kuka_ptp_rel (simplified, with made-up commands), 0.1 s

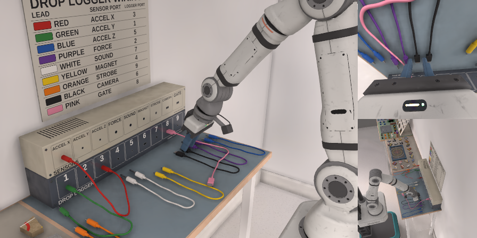R joints 7 10 130 11 15 -17, 523 -47 846, 43 0 -91, 1 100 0, 27. Torso joints 350. Camera -14 752 1340, 54 -75 -39, -81 -58 0

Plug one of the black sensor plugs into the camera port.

PTP_REL {A1 0.04, A2 0.23, A3 0.19, A4 0.47, A5 -0.42, A6 -0.51}
